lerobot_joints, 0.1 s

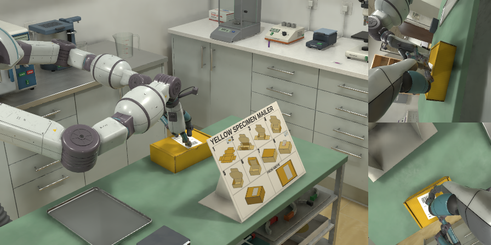R joints 84 10 -70 77 68 -78 170, 790 219 1032, 29 81 -51, -15 -49 -86, 0, tips 44 96 117, 40 135 150, 7 50 81. L joints 58 69 -58 102 96 -21 -73, 736 346 966, 67 1 -75, -25 95 -21, 0, tips 44 -96 117, 46 -137 149, 7 -50 80. Torso joints 529. Base. Camera 886 -1625 1905, -5 90 -42, 100 5 -2
{"right_j1.pos": 84.2, "right_j2.pos": 10.1, "right_j3.pos": -69.8, "right_j4.pos": 77.0, "right_j5.pos": 68.5, "right_j6.pos": -78.1, "right_j7.pos": 169.8, "right_grip.pos": 0, "right_thumb_x.pos": 44.4, "right_thumb_y.pos": 96.0, "right_thumb_z.pos": 117.0, "right_index_x.pos": 39.8, "right_index_y.pos": 135.0, "right_index_z.pos": 150.3, "right_middle_x.pos": 7.3, "right_middle_y.pos": 49.5, "right_middle_z.pos": 80.6, "left_j1.pos": 57.6, "left_j2.pos": 68.9, "left_j3.pos": -57.9, "left_j4.pos": 102.0, "left_j5.pos": 95.7, "left_j6.pos": -20.5, "left_j7.pos": -72.9, "left_grip.pos": 0, "left_thumb_x.pos": 44.3, "left_thumb_y.pos": -95.6, "left_thumb_z.pos": 117.1, "left_index_x.pos": 46.0, "left_index_y.pos": -137.2, "left_index_z.pos": 148.7, "left_middle_x.pos": 7.4, "left_middle_y.pos": -50.2, "left_middle_z.pos": 79.9, "t1.pos": 529.4, "forward.pos": 0.0, "left.pos": 0.0, "turn_left.pos": 0.0}

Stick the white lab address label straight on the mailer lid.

{"right_j1.pos": 83.4, "right_j2.pos": 10.1, "right_j3.pos": -69.4, "right_j4.pos": 76.5, "right_j5.pos": 68.8, "right_j6.pos": -76.8, "right_j7.pos": 169.0, "right_grip.pos": 0, "right_thumb_x.pos": 44.4, "right_thumb_y.pos": 95.9, "right_thumb_z.pos": 117.0, "right_index_x.pos": 39.9, "right_index_y.pos": 146.2, "right_index_z.pos": 145.4, "right_middle_x.pos": 7.3, "right_middle_y.pos": 49.5, "right_middle_z.pos": 80.5, "left_j1.pos": 55.8, "left_j2.pos": 69.8, "left_j3.pos": -59.3, "left_j4.pos": 103.8, "left_j5.pos": 85.1, "left_j6.pos": -12.8, "left_j7.pos": -57.5, "left_grip.pos": 0, "left_thumb_x.pos": 45.1, "left_thumb_y.pos": -95.7, "left_thumb_z.pos": 117.6, "left_index_x.pos": 45.0, "left_index_y.pos": -136.2, "left_index_z.pos": 149.7, "left_middle_x.pos": 7.4, "left_middle_y.pos": -50.2, "left_middle_z.pos": 79.8, "t1.pos": 528.7, "forward.pos": -0.1, "left.pos": 0.1, "turn_left.pos": 0.0}
